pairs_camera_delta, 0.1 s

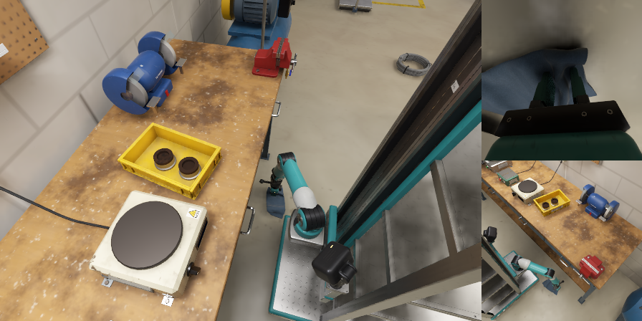R 241 232 1853, 1 60 80, 19 -79 58, 29. Camera 1644, -1 -60 -80

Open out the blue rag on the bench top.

position x=+0 y=+3 z=+2 grip=-10
